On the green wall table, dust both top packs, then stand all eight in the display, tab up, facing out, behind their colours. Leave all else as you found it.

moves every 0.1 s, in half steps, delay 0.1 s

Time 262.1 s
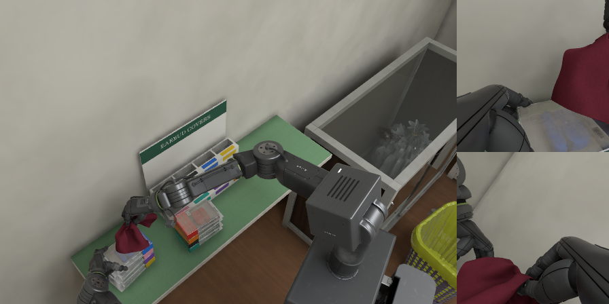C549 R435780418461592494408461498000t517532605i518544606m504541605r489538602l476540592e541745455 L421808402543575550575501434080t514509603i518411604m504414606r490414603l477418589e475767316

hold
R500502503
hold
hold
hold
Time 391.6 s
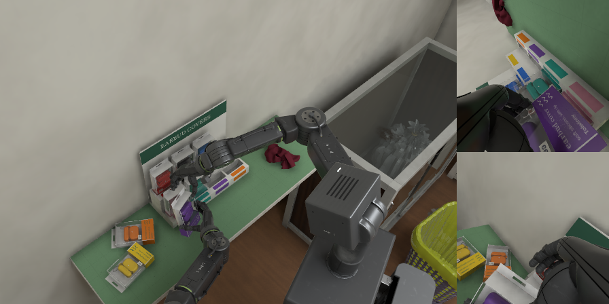C549 R474774445488596475408498539055t512506605i518574606m504573606r490574602l478573592e572728475 L479803439414528543453492412080t512512603i518413605m503417606r489417602l477418589e477761334

L515496519521474516500
L511496509513484510500
hold
hold
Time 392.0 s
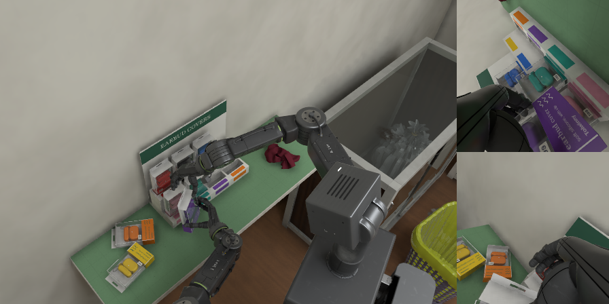C549 R474774445488596475408498539055t512506605i518574606m504573606r490574602l478573592e572728475 L481803442407516533467499406080t511512602i518413605m503417606r490417602l477418589e485770340

hold
hold
R506524492503494506500
R512548486503490511500
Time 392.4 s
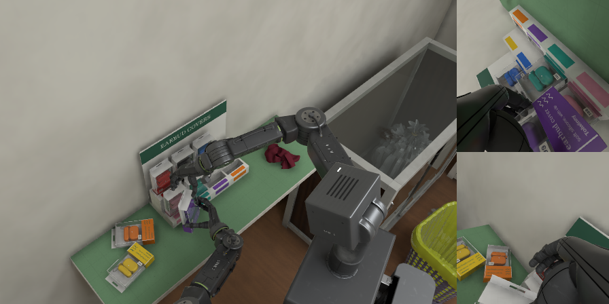C549 R474774445488596475408498539055t512506605i518574606m504573606r490574602l478573592e572728475 L481803442407516532467499406080t511512602i518413605m503417606r490417602l477418589e486770341

R513558485505488514500
R513552485504490513500t500502500i500498500m500497500r500497500l499500499
R512540486504492510500t500504500i500496500m500495500r500495500l499498499
R513530488501494507500r500495500 L500498497t500480504
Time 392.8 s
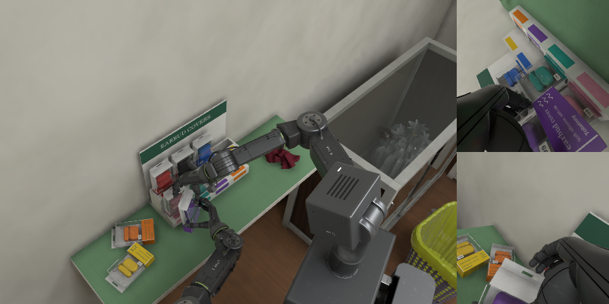C549 R476783443482596477406490533054t512506605i518573606m504572606r490573602l478571593e574733475 L481803442407516532467499406080t511512602i518413605m503417606r490417602l477418589e486770341

R510516490501496504500t500504500i500496500m500495500r500495500
R506506494t500503500i500496500m500495500r500495500l500497499
Rt500504500i500496500m500494500r500495500l500495500
Rt500504500i500495500m500495500r499495500l500494500
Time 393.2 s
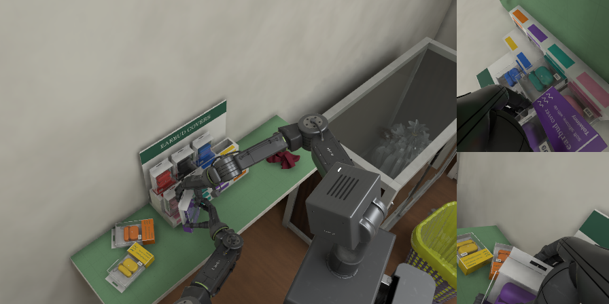C549 R477786442480595477406488531044t512511605i518568606m504565606r490566602l477569591e576735476 L481803442407516532467499406080t512512602i518413605m503417606r490417603l477418589e486770341

Rt500504500i500495500m500494500r499496500l500494500
Rt500504500i500494500m500494500r500496500l500494500
Rt500505500i500494500m500494500r500496500l500494500
Rt500505500i500494500m500494500r500496500l500495500
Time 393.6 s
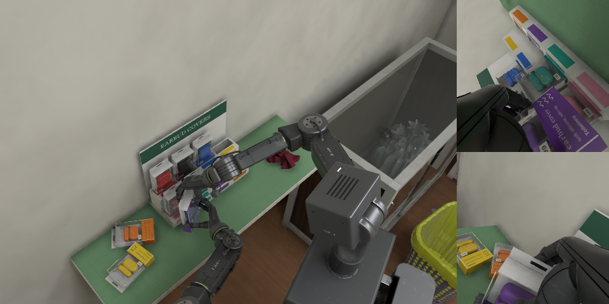C549 R477786442480595477406488531033t513515605i518562606m504559606r489561602l477561591e576735476 L481803442407516532467499406080t512512602i518414605m503417606r490417603l477418589e486770341

Rt500501500i500494500m500499500r500496500l500499500
Ri500494499r500496500l500501500
Rr500496500 Lt499490502i499505501m500505500r500503500
R504500496t501512498i500496499m500495499r501500500l500499500 L503498497t499500500i500499500m500500501r500500501
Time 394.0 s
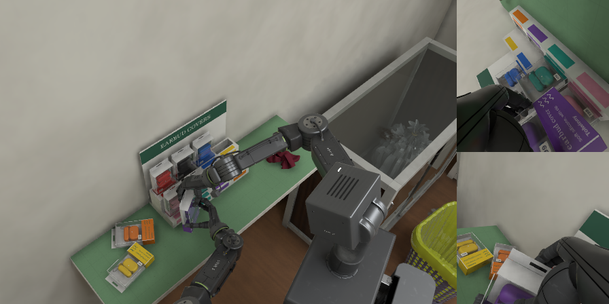C549 R477786442480595477406488531030t512515605i518556606m504557606r489557602l477560592e576735476 L481803442407515532467499406080t512513602i518414605m503417606r490417603l477418589e486770341

Rt502521495i499492498m500493498r500499500l500499500 Lt500501500m500499500r500499500l500499500
R506498494t502528492i499489497m500492497r500498499 L504496496t500502499i500498500m500498500r500498500l500498499
R506498494t502526492l500499500 L519494491501500499500t500501499i500498499m500498500r500497500
Rt502525493i500487496m500491497r500497499 L546490481t500502499i500497499m500497500r500497500l500497498e503504500
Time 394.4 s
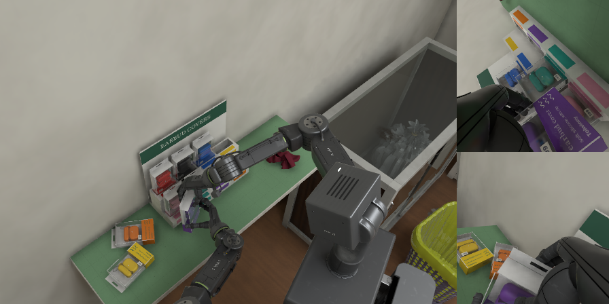C549 R477786442480595477406488531026t513517605i517556606m504556606r489557602l477560592e576735476 L481803442407516532467499406080t512515601i518412605m503415606r489416603l477418589e486770341

R504498496 L557488473503498492500t500503498i500495498m500495500r500495500l500496498
Rt501524493l500499500 L550488466508494479500t500508495i500490494m500486493r500490495l500488492
R511492512501504501500 L519490462512490466500t500503498i500496497m500491496r500491496l499488493
R523484533501508504500e535490508 L483492459515488461500t499507495i500491494m500489493r500488493l499487490
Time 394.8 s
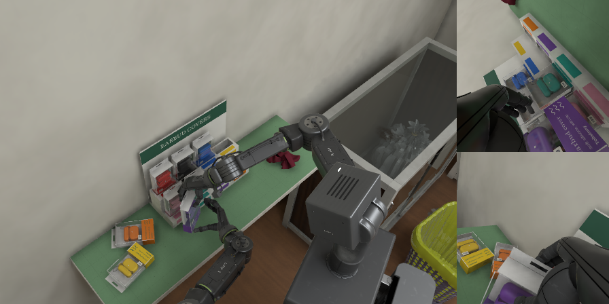C549 R478786442480595477406488531026t513517605i518556606m503556606r489557602l477559592e577736476 L489801438407521531469503405080t512521598i518406602m503406603r489408601l477411585e486772340

R540474559503514509500e561482511 L449494458515484458500t500504497m500494496l499493494
R555466580503520511500 L425496456515482458500t501502498l499495496
R566460595503524511500 L410498456515482458500t501497502i500499500m501500500r500500499l499500500
R573460599503526511500 L399500455514480459500t500497501i500503501m500502501r499504502l500501501e472486441
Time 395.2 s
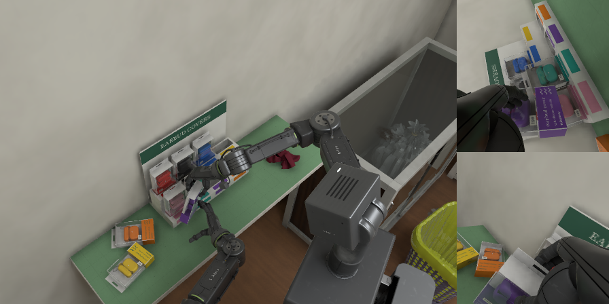C549 R484781452474594480409483538026t513518605i518557606m503556606r489556602l477558592e585733477 L481801431413541526479517404080t513524595i518399597m503398598r492395593l476401577e483773332

R576460599503526511500 L395500457514478459500t500493504i499508504m500505502r498505503l500503503e473482448
R577460598504526513500t498522493i499485495r500499500l500499500 L396500458514476459500t500485506i499511505m500507503l500501501e476480454
R578458599504528513500 L402502458512474461500t501482507i499511504m500507503
R580458595505530514500 L406502460512474461500t500504498i500496498m500498500
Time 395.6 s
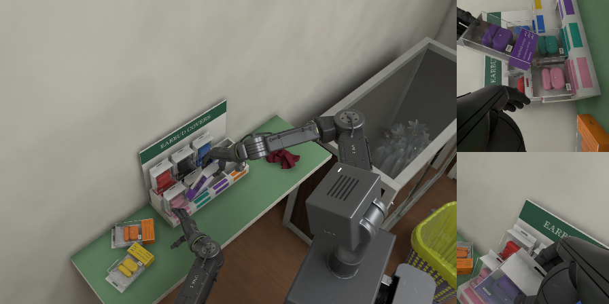C549 R496775469464592486418476551026t513518605i518557606m503556606r489556601l477558592e603731477 L465802425422559520496527404080t512514601i517408602m504404601r490401596l476404580e479770322

R580454592504532516500 L412502463509474461500t501509497m500496499
R579450591504534516500 L419500467509474461500t500511496
R553452579503532514500 L424502470508472462500
R514464561503532511500 L431504472508472462500
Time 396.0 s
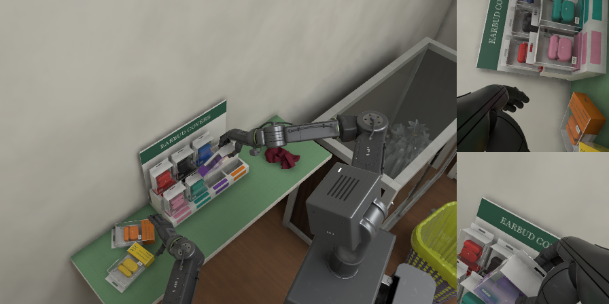C549 R509767485455589496431468564026t512518604i517557605m503556606r489556602l477557592e619729473 L450804419435575512517531406080t513519599i517402599m504402600r490401597l476404580e476768317

R482500539503524509500 L436506473506470463500
R471552519 L441508476506470463500
R479594507 L447508479506470463500
R487612498 L455510482506470463500e494486514
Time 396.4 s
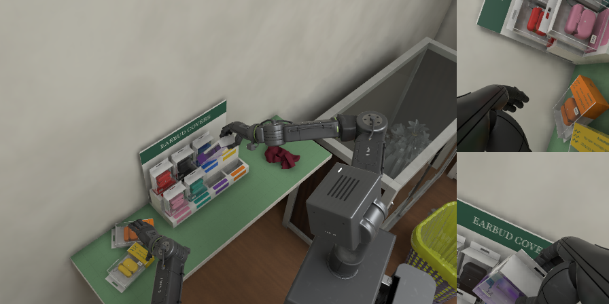C549 R507769493451587502441465572026t512518604i517557605m503556606r489556602l477557592e619729473 L440805415451587506539528412080t513519599i517402599m504402600r490401597l476404580e475766316

R494606497 L464510485505470465500
R493594496t503524493i500487496r500498500l500499500 L468512487505470465500
R490570496 L471518489502470465500
R490544493499500499500 L473522489502468465500
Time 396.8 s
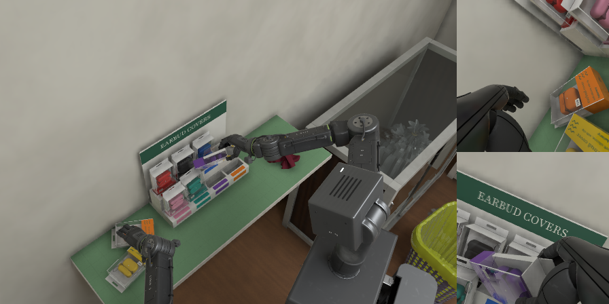C549 R507785494450587503442463573027t512517604i517558605m503556606r489554602l477557592e614733474 L435807413469595501558520421080t513519599i517402599m504402600r490401597l476404580e474764319

Rr500498500 L478522491502468465500
Rt499523494 L483524491502468465500
L487530493502472468500
L490540496502478476500
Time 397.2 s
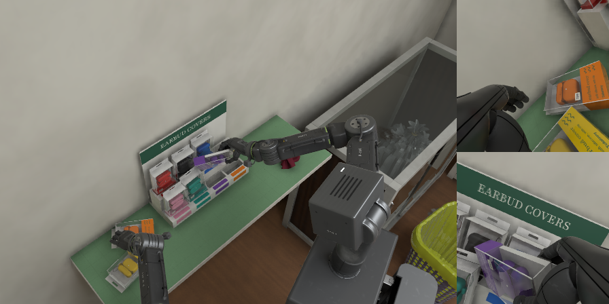C549 R507788494450586504443463573028t514518604i517559605m503556606r489552602l477557592e613735475 L432812412489599498575507434080t513519599i517402599m504402600r490401597l476404580e475764324

Rt498523494r500498500l500499500 L494540497500486486500
hold
hold
Rt497524493m501492497r501498499 L497504497
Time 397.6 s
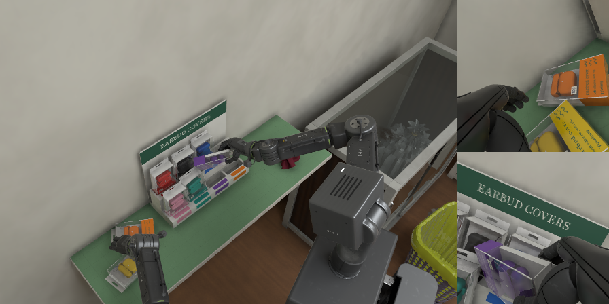C549 R507788494450586504443463573028t514517604i517559605m503556606r489551602l477556592e613735475 L432817411498600498580500440080t513519599i517402599m504402600r490401597l476404580e477765327

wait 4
Rt496524493i501484496r500499500
L494502497
hold
hold
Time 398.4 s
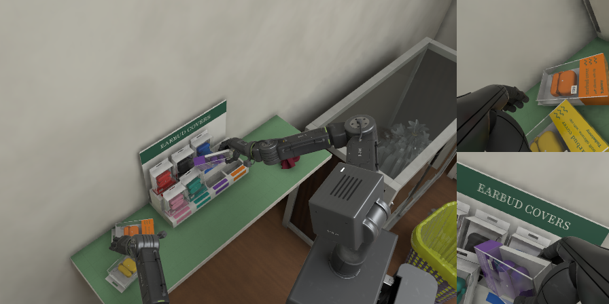C549 R507788494450586504443463574028t514517604i517559605m503556605r490551602l477556592e613735475 L431817411498600498580500440080t513519599i517402599m504402600r490401597l476404580e477765327

hold
R490502493 L497470497
R493494496t495523493 L500444497499504501500
R497482497 L502434496496514510500
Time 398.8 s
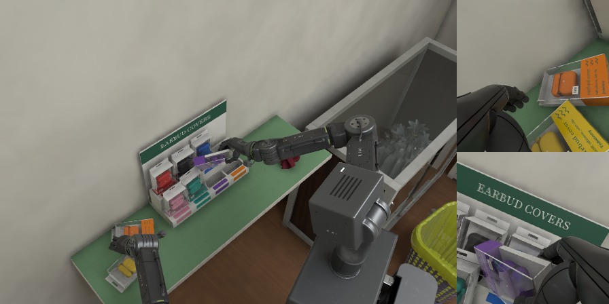C549 R506788494450586504443463574028t514517604i517559605m503556605r490551602l477556592e613735475 L431815411498600498580500440080t513519599i517402599m504402600r490401597l476404580e477765327

R503470500 L507446496493524518500
R510452499i500483496r500498499 L514458492489532527500e485480473
R523436498 L524464491489536529500
R536420491t501524494i499486496 L530468488488538531500
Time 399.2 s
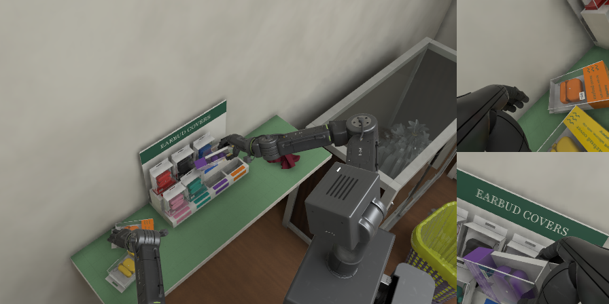C549 R506783494451587503442464573027t508517604i518557605m504556606r490554602l477556592e614733474 L431807411487599494571506430080t513519599i517402599m504402600r490401597l476404580e474762324

R543418481500496497500t504524494r500495498l500499500 L536472488488538531500
R536428460497486489500 L540476487488536531500
R527446441496478482500t506525494i500488496 L540482487488534528500
R514468448498480483500 L529488489491524520500
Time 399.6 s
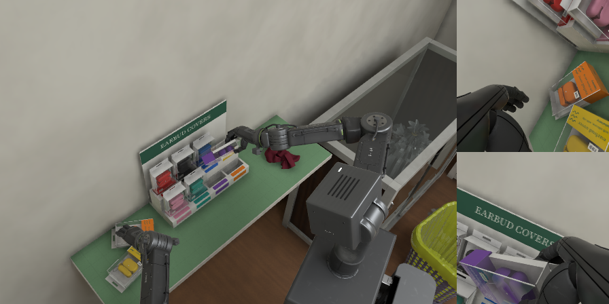C549 R513771491453588501438467571027t508516604i518556606m504555605r489554602l477555592e622729472 L437802409467594493553512416080t513519599i517402599m504402600r490401597l476404580e472760318

R505484465 L516494493494514511500
R502494484499494496500
Rt505525493i499487496r500496499
hold
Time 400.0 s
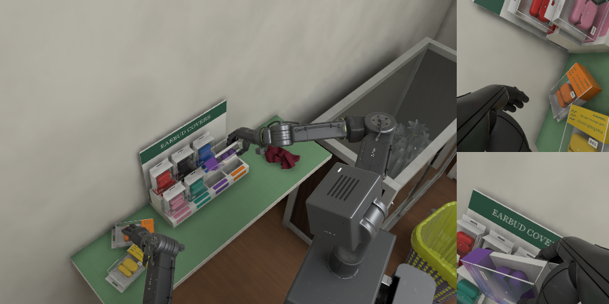C549 R514768485459591497431471567027t509517604i519557606m504555606r489553602l477555592e624728471 L439801408460591493544513411080t513519599i517402599m504402600r490401597l476404580e472760315

hold
hold
hold
Rt505525493
L503498497
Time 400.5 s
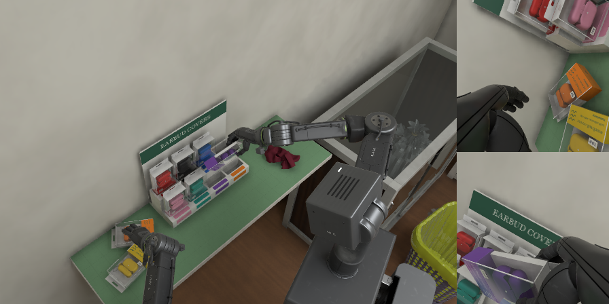C549 R514768485459591496431472567027t511517604i518557606m504555605r489553602l477555592e624728471 L439801408460591493544512411080t513519599i517402599m504402600r490401597l476404580e472760315

hold
hold
hold
R479514475500496494500 L518500502498512510500
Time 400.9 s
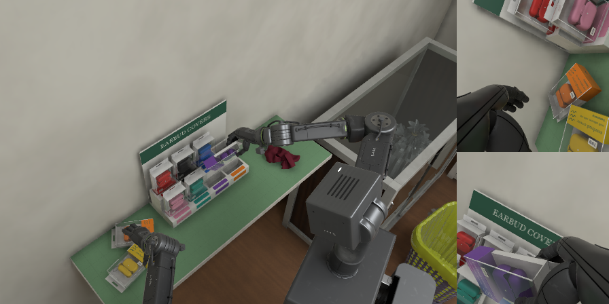C549 R514768486459591496431472567027t512517604i519557606m504555605r489552602l477555592e624728471 L439801408460591493544512411080t513519599i517402599m504402600r490401597l476404580e472760315

R456528454499492487500 L534502506497524520500
R438540432496486479500 L548504510495534527500
R435542424494482473500e402510530 L552502508494536528500
R435544421492478472500 L556502504492538530500
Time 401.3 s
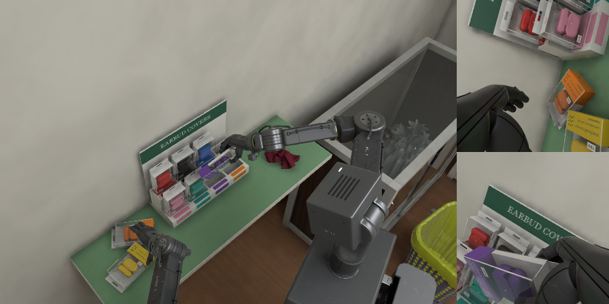C549 R507773479466594493426478563027t513517604i519557606m504555605r489552602l477555592e617730474 L444801410450587497531515406080t513519599i517402599m504402600r490401597l476404580e472761314

R438544424491478470500 L561500500492538530500
R441548427489480474500 L564500497492538530500e497498486
R442548431489482477500 L567500497491536531500
R448544437489486483500 L567500497491536531500
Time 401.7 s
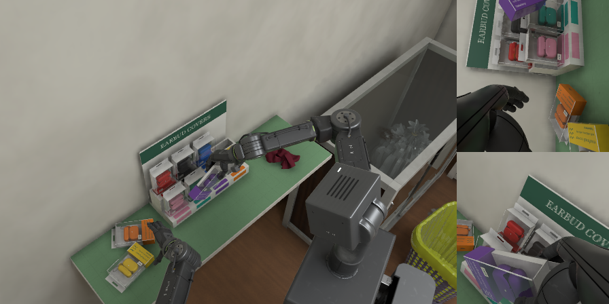C549 R497781466483597484416494555027t513517604i519557606m504555605r489552602l477555592e600731477 L454801411436577506508514401080t513519599i517402599m504402600r490401597l476404580e472761311

R455538447492490488500 L567500497491536531500
R471524464494494494500 L569500497489536532500
R486510480497496497500 L572502500489534532500
L576500502489534532500
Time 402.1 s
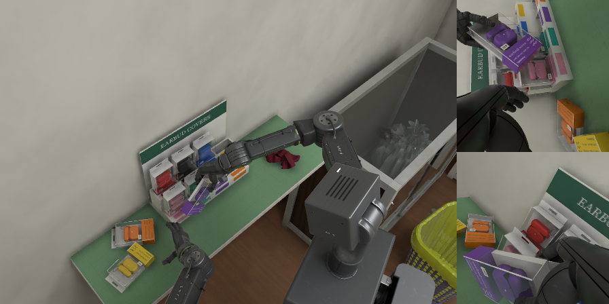C549 R490788458491597479413503550027t513517604i519557606m504555605r489552602l477555592e588734477 L464801411425564516485507401080t513519599i517402599m504402600r490401597l476404580e472762310

R502498496 L576502505488532534500
L576502507488532534500e501498524
L573502510486532535500
L573500516486532535500
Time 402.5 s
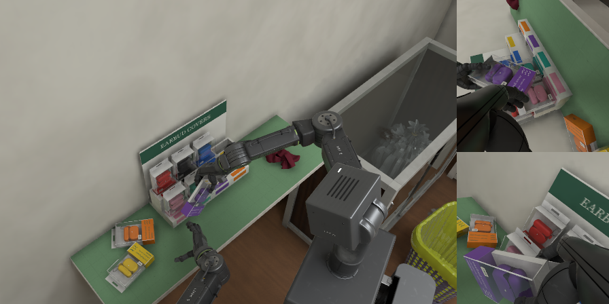C549 R490788458492597478413503549027t513517604i519557606m504555605r489552602l477555592e587734477 L477801412418550527467496406080t513519599i517402599m504402600r490401597l476404580e473763312

L572500517486530535500
L573500521486528535500
L572500523486528535500
L569498526486528538500
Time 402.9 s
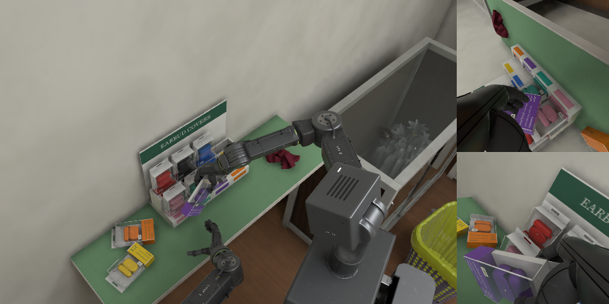C549 R490788458492597478413503549027t513517604i519557606m504555605r489552602l477555592e587734477 L488800416415536538454481414080t513519599i517402599m504402600r490401597l476404580e474763318

Rt502524494i498485496r501496499 L564498530486526538500
L557498534485526539500e511488567
L553498535485524539500
L544498538485524539500e517498556
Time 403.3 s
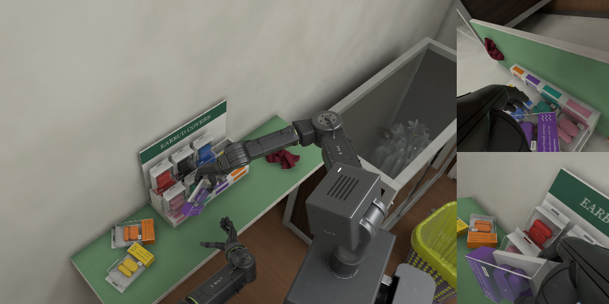C549 R490788458492597478413503549027t513517605i517557606m504555605r490552602l477555592e587734477 L499800422415520549447463423080t513519599i517402599m504402600r490401597l476404580e476763328

L539498538485522539500e520502550
L529498539485522539500e520504541
L519498540485520542500e520506536
L506496538485520542500e515498533
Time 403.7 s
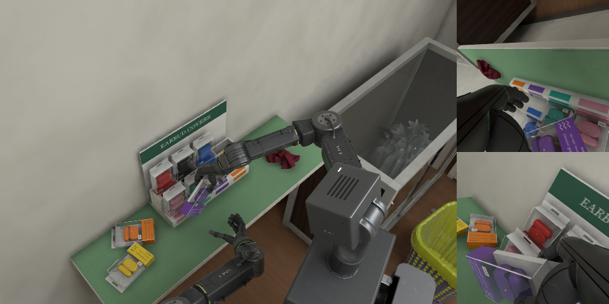C549 R490788458491597478413503549027t513517605i517557606m504555605r490551602l477555592e587734477 L505799429419505558449445434080t513519599i517402599m504402600r490401597l476404580e479762337

L495496538486518541500
L479494536488514534500
L470494535492510524500
L474494525497506514500
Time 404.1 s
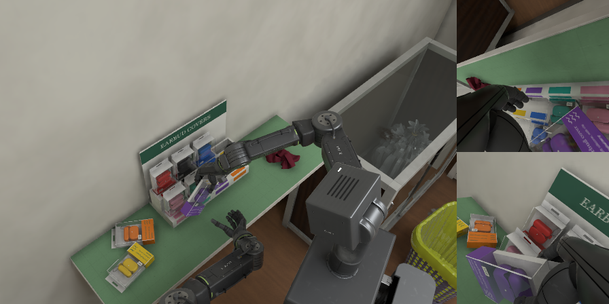C549 R490788458491597478413503549027t513517605i517557606m504555605r490551602l477555592e587734477 L504798436425493566457430443080t513519599i517402599m504402600r490401597l476404580e481761343

hold
Rt500524493i500485495
hold
hold
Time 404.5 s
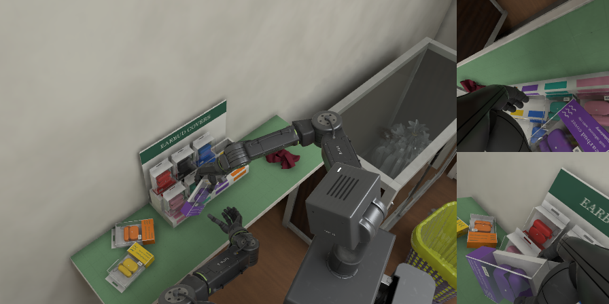C549 R490788458491597478413503549027t513517605i517557606m504555605r490551602l477555592e587734477 L501798439427490567459427445080t513519599i517402599m504402600r490401597l476404580e480759344

L476498515499502499500
L454498533499504499500
L435498545499504499500
L437498547500506497500
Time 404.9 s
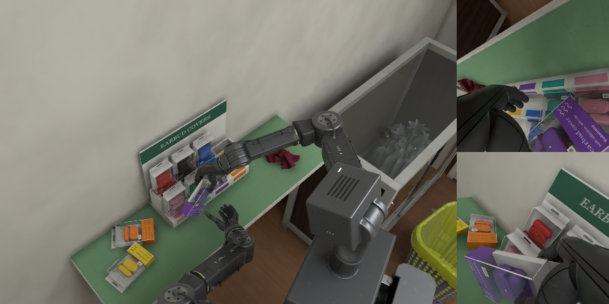C549 R490788458491597478413503549027t513517605i517557606m504555605r490552602l477555592e587734477 L497798442428491568458427446080t513519599i517402599m504402600r490401597l476404580e480758344

L445498538
L457498530500504497500e498482510
L470498521
L478498515t500496502i500502502m500503502r500502502l500503502
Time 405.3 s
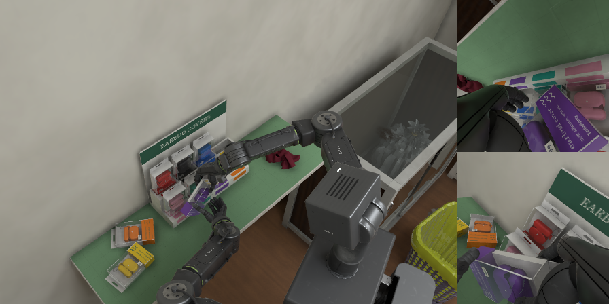C549 R490788458491597478413503549027t513517605i517557606m504555605r490552602l477555592e587734477 L488798449429492570456428447080t513519599i517402599m504402600r490401597l476404580e479755345

L486498508500502500500t500494503i500504503m500505503r500504503l500505503
L493498504i500505503m500505503r500505503l500504503
Li500508504m500505503r500506503l500505504
Li500507503m500505502r500506503l500505504
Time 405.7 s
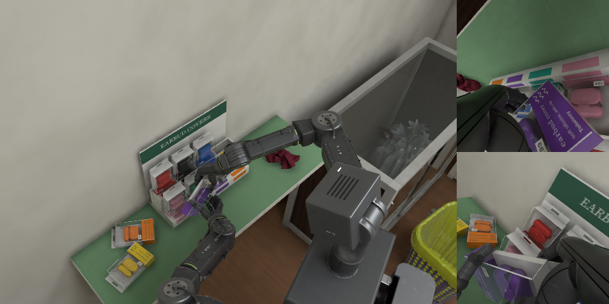C549 R490788458491597478413503549027t513517605i517557606m504555605r490552602l477555592e587734477 L485798451430492571455428447080t513514601i517406602m504406603r490405600l476408583e480754347

Li500506503m500505502
Lt500497502i500499500m500505501r500504501l500504503
L500498497m500504501r499505500l500503502
Lt500501499m500505500r499505500l500503502
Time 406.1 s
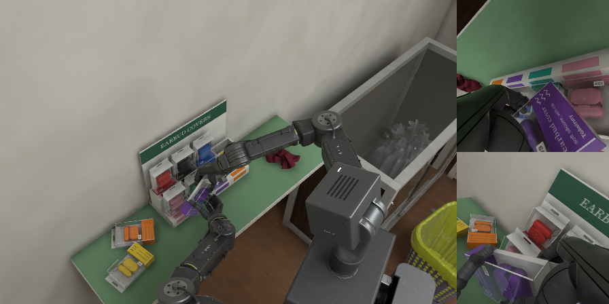C549 R490788458491597478413503549027t513517605i517557606m504555605r490552602l477555592e587734477 L486798451430492571455428447080t513514602i518408603m504412605r490411602l476414587e480754347

Li500501500m500505500r500505500l500501501
Lt500494502i500505502m499500500r500501500l500502501
Lt500490504i500507503m500501501r500502501l500501500
Lt500487504i500507502r500503501
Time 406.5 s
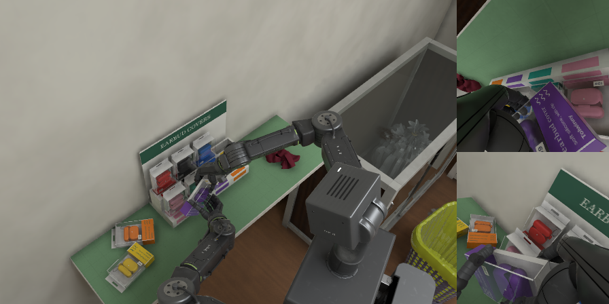C549 R490788458491597478413503549027t513517605i517557606m504555605r490552602l477555592e587734477 L485798451430492571455428447080t513513602i518409603m503414605r490414602l476416588e480754347

Lt500490503m500503500r500503501l500501501
Lt500490503i500506502m500502500r500501500
Lt500489503r500501500
Li499506502l500499500
R502500496 Lt501488504
R499502496 Lm500501500
R496504496t499524494m500493498r500496498 L499498499l500501501
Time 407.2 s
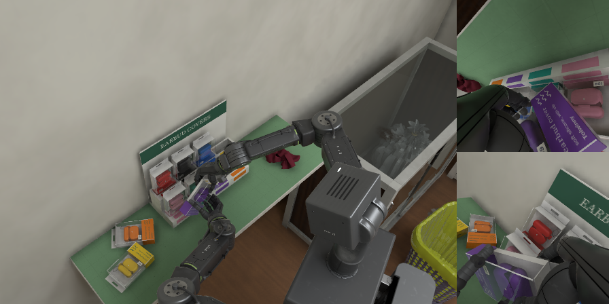C549 R490788458491597478413503549027t513517605i517558606m504555605r490552602l477555592e587734477 L486798451430492571455428447080t512514602i518410604m503415606r490414602l477416588e480754347

R497502494 Lt501487504
Rt499512498i500492498m500497499r500498499 Lt500487504
Rt501500500i501500500m501500500r500500501 Ll499499500
R502498496t500499500i500501500m500501500r500501500l500501500
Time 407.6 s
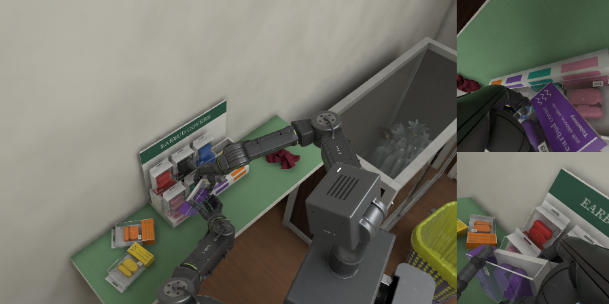C549 R490788458491597478413503549027t513517605i517558606m503555606r489551601l477555592e586734477 L485798451430492571455428447080t514514602i518409604m504414606r490414602l477416588e480754347

Rt500499500i500501500m500502500r500502500l500502500
Rt500498500i500502500m500502500r500503500l500503500 Lt498486504i499507502l500501500
Ri500502500m500503500r501503500l500504500 Lt498484504m500502500r500502500
Rt500494499i500508499m500509499r500513500l500512500 Lt498483504i500508503m500503500
